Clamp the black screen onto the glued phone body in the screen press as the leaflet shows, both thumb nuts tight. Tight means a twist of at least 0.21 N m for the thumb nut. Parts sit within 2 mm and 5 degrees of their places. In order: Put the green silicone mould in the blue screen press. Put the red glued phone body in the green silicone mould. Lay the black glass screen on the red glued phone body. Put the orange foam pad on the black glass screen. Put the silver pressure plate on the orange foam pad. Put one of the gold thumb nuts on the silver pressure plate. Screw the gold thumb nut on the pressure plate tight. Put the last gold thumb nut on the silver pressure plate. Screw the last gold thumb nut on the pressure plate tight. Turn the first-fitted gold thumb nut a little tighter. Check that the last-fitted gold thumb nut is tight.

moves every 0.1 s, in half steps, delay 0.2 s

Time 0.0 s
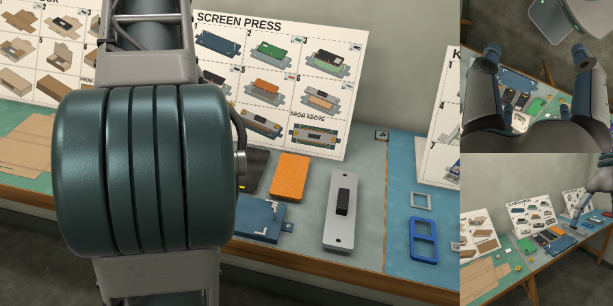C537 R480594371500600500417500555160t500407658i593500658m500593658r407500658e489543301

hold
R501500504502502500500
R504502513504502500500
R508502519506504499500
R507502521506504499500
R510502519506504499500e486502512
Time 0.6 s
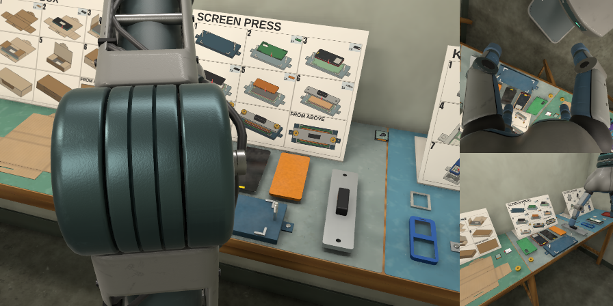C537 R481595374500600502418499557160t500407658i593500658m500593658r407500658e489543302

R510504519506504499500e469504518
R504506519506504499500e451508518
R502504516506504501500e444508515
R504504519506506499500
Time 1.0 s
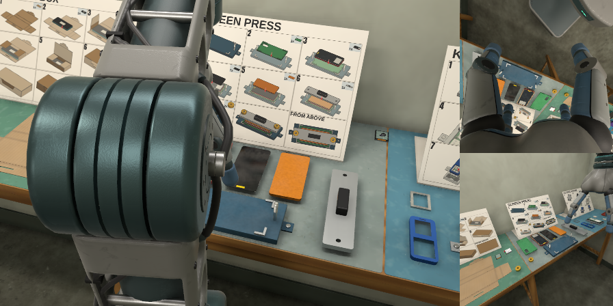C537 R483596378501600508420496559160t500407658i593500658m500593658r407500658e483544305

R511504528508508499500
R512506534510508497500e430514515
R518504536512510498500
R517504540516510498500
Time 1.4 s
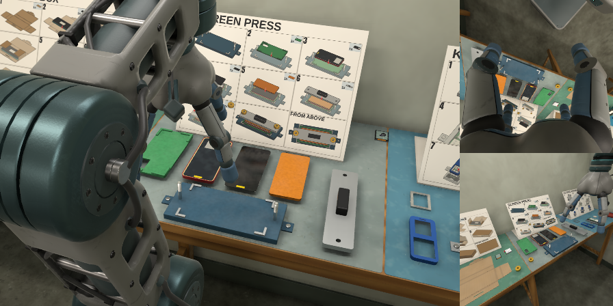C537 R484597384501599514422492562160t500407658i593500658m500593658r407500658e469546308

R523508555521514497500
R532512568525518495500
R531514578527520495500
R530516580527518495500
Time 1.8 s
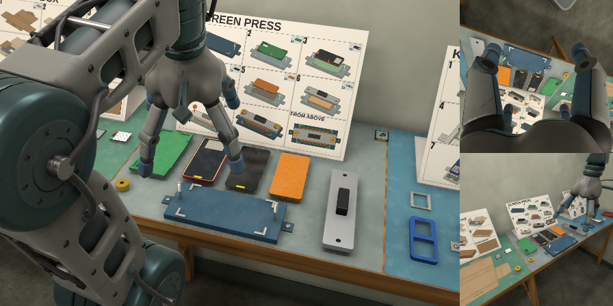C537 R489599396504596527429484568160t500407658i593500658m500593658r407500658e461546313

R532518581529518496500
R532518581529520496500
R531514578529520496500
R527512572527518495500
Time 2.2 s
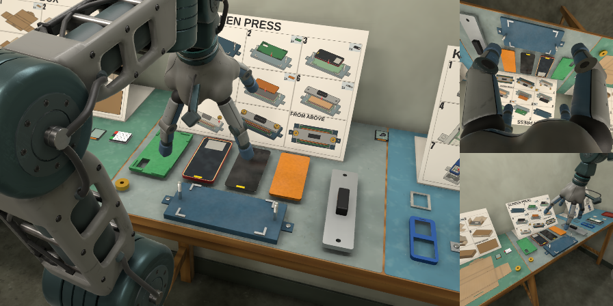C537 R495603414511589544438471573160t500407658i593500658m500593658r407500658e460545319

R517506542516510498500
R508502513
R504498500
hold
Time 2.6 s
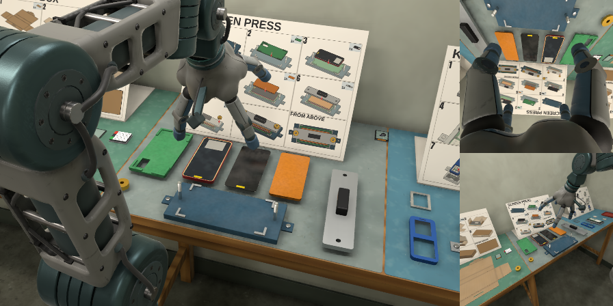C537 R499604424515583553443463574160t500407658i593500658m500593658r407500658e461544323

hold
R500502500498502500500
R494518503488502502500
R489536507477504507500
R487544510470504510500
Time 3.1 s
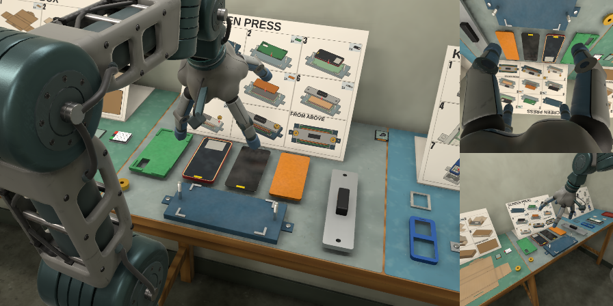C537 R499605424516584552444464575160t500407658i593500658m500593658r407500658e461544325

R487544510470504510500
R483546510470504510500
R483546510470504510500
R485546508470504510500
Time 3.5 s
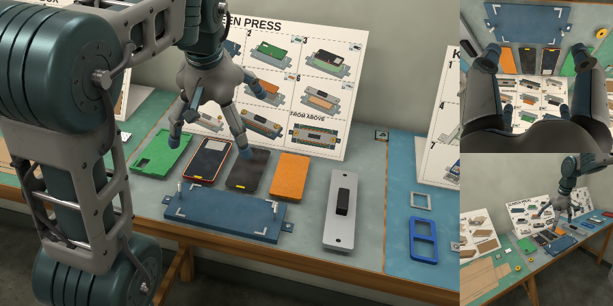C537 R496614425510594533448477582160t500407658i593500658m500593658r407500658e465543339

R485546506470504510500
R485548506470504510500
R487544506473504509500
R491528505483502506500
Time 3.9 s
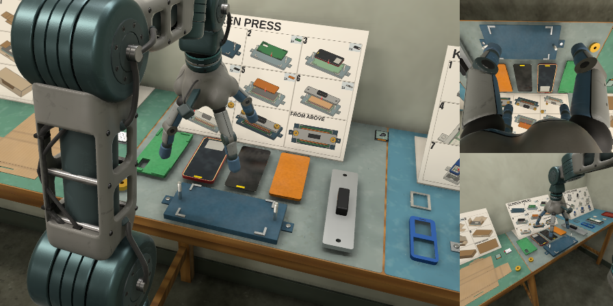C537 R492625426503599511452492588160t500407658i593500658m500593658r407500658e468546354

R496510501494500501500
hold
R500498500
R497500506t500502500i499500500m500499500r501500500
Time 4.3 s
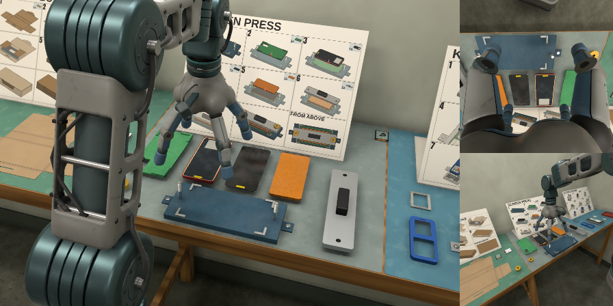C537 R490630427500600500453500588160t500407658i593500658m500593658r407500658e469548360

R481512526t500505502i492500503m500492503r508500503
R462526550t500504500i496500500m500496500r504500500
R452532564t500505502i492500503m500493503r508500503
R449532566t500511503i482500504m500482504r518500504
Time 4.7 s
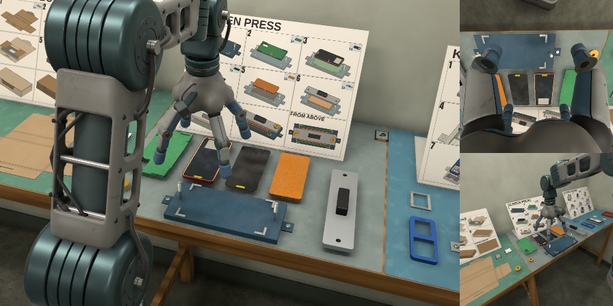C537 R488631431500600500453500588160t500410658i590500659m500590659r410500659e468550365

R452530563t500502499i499500499m500499499r501500499
R450528560i503500497m500503497r497500497
R450528560t500497497i507500496m500507496r493500496
R450530562t500502499i501500498m500501498r499500498
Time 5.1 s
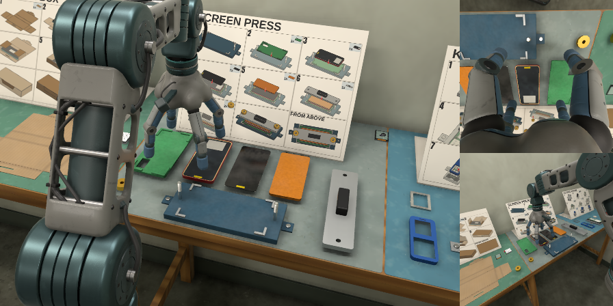C537 R477638444500600499453501589145t500417659i580500661m500580661r420500661e464558377

R450532562t500504500i497500499m500498499r503500499
R455530557t500504500i496500500m500496500r504500500
R471518535i497500501m500497501r503500501
Rt500509501i487500502m500487502r513500502
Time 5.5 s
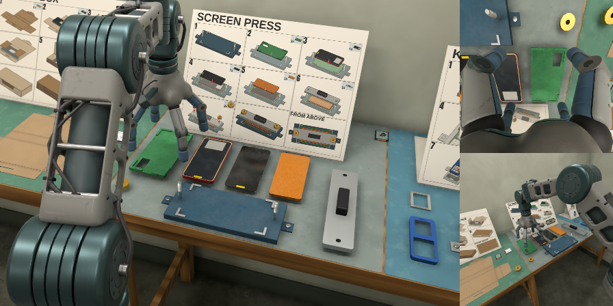C537 R466645458500600499453501588147t500418658i583500658m500584658r417500658e459568389

Rt500501500i499500500m500498500r501500500
R502498500t500505501i493500501m500493501r507500501
R500500502t500496499i505500498m500505498r495500498
hold
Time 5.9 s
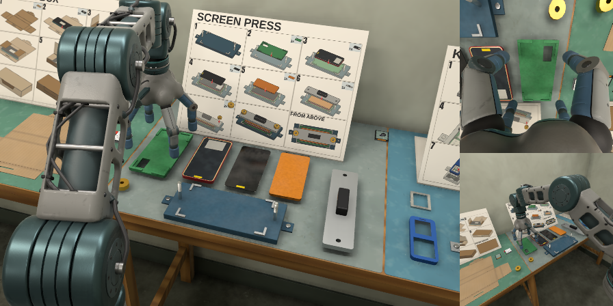C537 R464646461500600500453500588134t500423658i576500659m500576659r424500659e458569390

R500502500t500495499i506500499m500506499r494500499
R500510502
R501520504500502500500t500497500i504500500m500503500r496500500
R501524506m500502500
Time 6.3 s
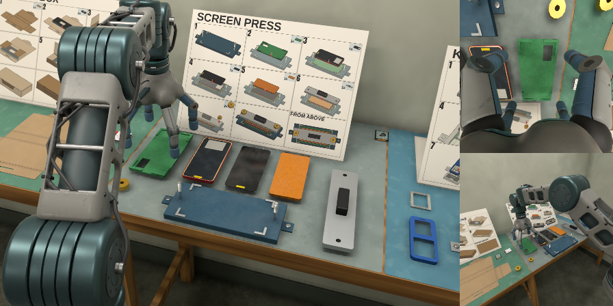C537 R464646461500600500453500588142t500419657i580500658m500581658r420500658e458570390

R501522504t500498500
R500520502
R500518502
R500518502
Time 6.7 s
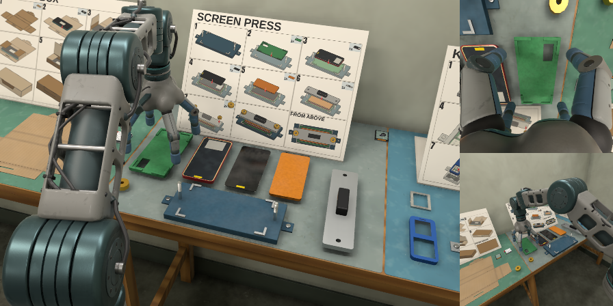C537 R464651462500600500454500589148t500417657i583500658m500583658r417500658e458572391

R500516500
R500516498
R500516500
hold
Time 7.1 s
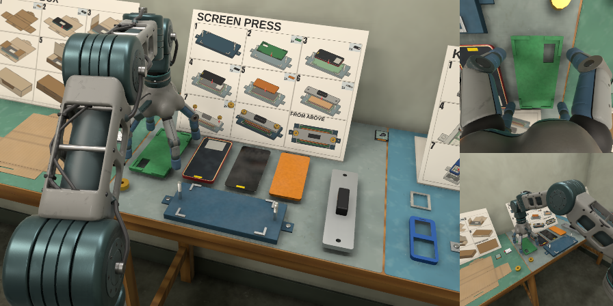C537 R464655462500600500454500589148t500416657i583500658m500583658r417500658e458573392

R500504500
hold
hold
Rt500506500i494500500m500495500r506500500
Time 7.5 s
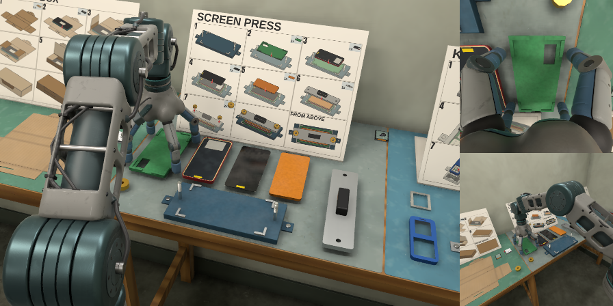C537 R464657462500600500454500589148t500416657i583500658m500583658r417500658e458573392

Rt500512500i488500500m500489500r512500500
Rt500512500m500489500
Rt500512500i489500500m500489500r511500500
Rt500505500i496500500m500491500r504500500
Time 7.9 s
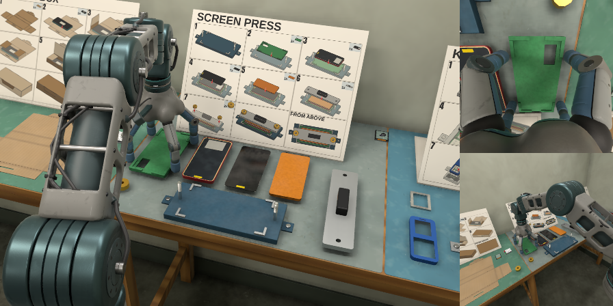C537 R464657462500600500454500589129t500427657i575500658m500575658r426500658e458573392

Rt500501500i501500500m500501500r499500500
Rt500505501i492500501m500493501r508500501
Rt500510501i483500501m500485501r516500501
Rt500514500i476500500m500477500r523500500
Rt500513500i479500500
R502502500
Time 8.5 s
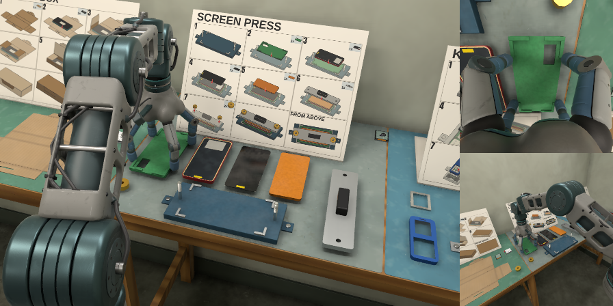C537 R464657462500600500454500589122t500431658i571500658m500572658r429500658e458573392

Ri488500500m500481500r520500500
Rt500505500i492500500m500484500r516500500
Rt500503500i495500500m500489500r511500500
Rt500501500i498500500m500496500r504500500
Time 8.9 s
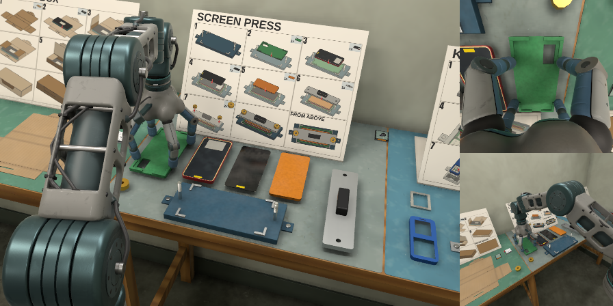C537 R464656462500600500454500589115t500437658i563500658m500571658r430500658e459574393

Rt500499500i501500500m500501500r499500500
Rt500496500i503500500m500503500r497500500
Rt500494500i505500500m500504500r496500500
Rt500479500i521500500m500516500r483500500
Rt500476499i524500499m500519499r481500499
Rt500485499i524500498m500512500r490500500
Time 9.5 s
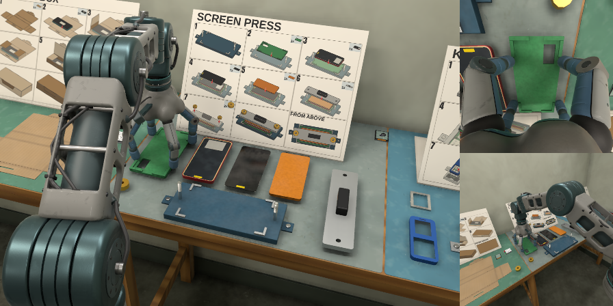C537 R464657462500600500454500589140t500423658i575500659m500582658r418500658e459574393

Rt500498500i507500499m500499500r502500500
Rt500503500i498500499m500493500
Rt500503500i494500500m500494500
Ri496500500
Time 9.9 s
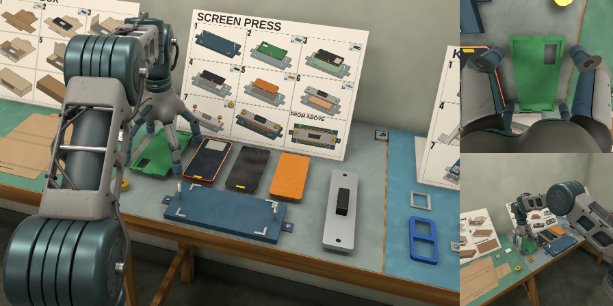C537 R464657462500600500454500589152t500415658i587500657m500586658r415500658e459574393

hold
hold
R500504500
R500506498
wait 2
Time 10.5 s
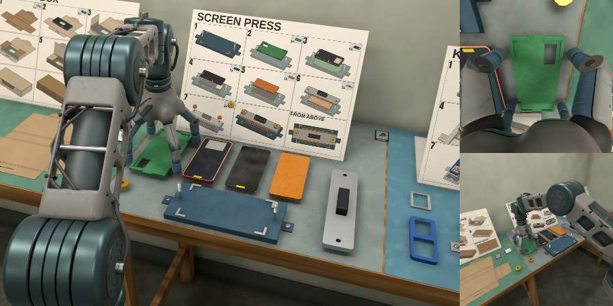C537 R464658462500600500454500589148t500417657i584500657m500583657r417500658e458574393

hold
R500504500
R500506500
hold
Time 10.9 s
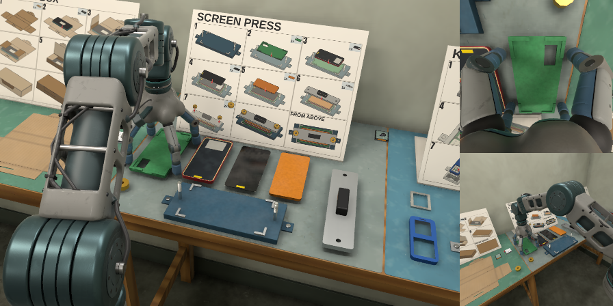C537 R464658462500600500454500589148t500417657i584500657m500583657r417500658e459574393

R500502500
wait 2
R500502500
R500504500
hold
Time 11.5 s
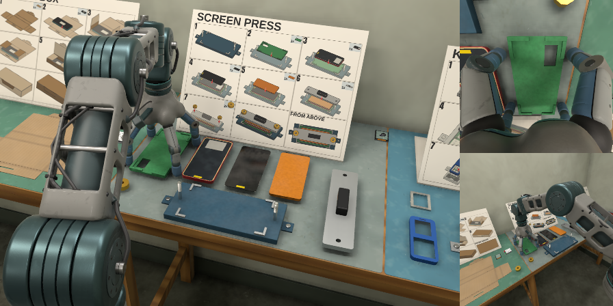C537 R464659462500600500454500589148t500417657i584500657m500583657r417500658e459574393

hold
R500496500
R500494500
hold
hold
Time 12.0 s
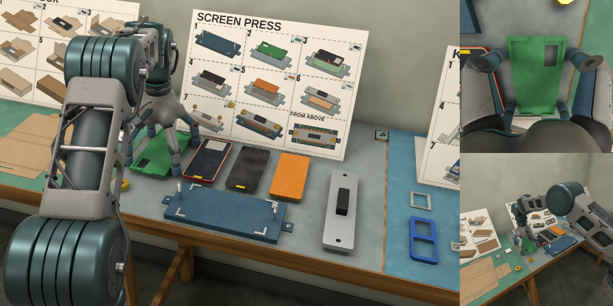C537 R464659462500600500454500589148t500416657i584500657m500584657r417500658e459574393

hold
Rt500512500i487500500m500488500r511500500
hold
Rt500512500i487500500m500488500r511500500
Ri495500500m500495500r509500500
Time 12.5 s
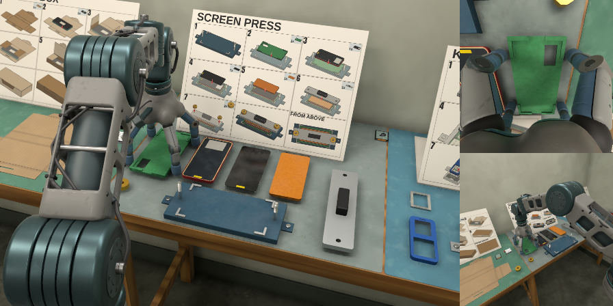C537 R464658462500600500454500589131t500425657i575500657m500576658r424500658e459574393

Rt500503501i496500501r502500501
Rt500508501i487500501m500489501r509500501
Rt500513501i479500501m500480501r517500501
Rt500514500i477500500m500478500r520500500
Rt500514500m500479500
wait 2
R500492500
R500484500
R500480500
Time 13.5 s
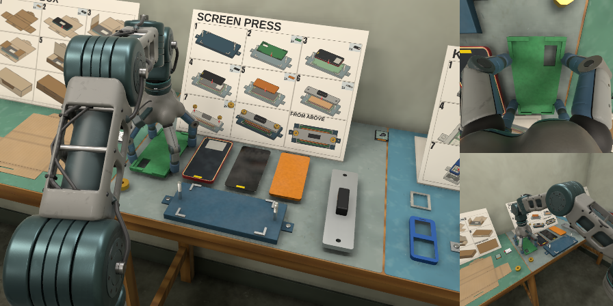C537 R464658462500600500454500589123t500429657i572500657m500571658r428500658e459574393

R500480498
R498474498
R497468494
R495464493
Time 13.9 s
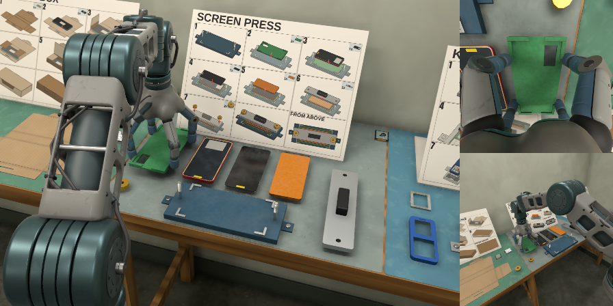C537 R464654462500600500454500589123t500429657i572500657m500571658r428500658e458572392

R497468494
R499480496
hold
hold
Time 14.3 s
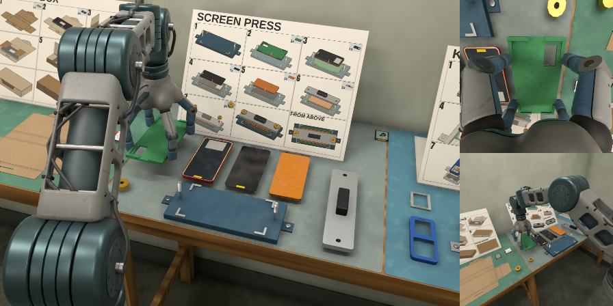C537 R463647460500600500454500589123t500429657i572500657m500571658r428500658e458569390

hold
R507490493500512500500
R514480486500524500500
R519474478500528500500
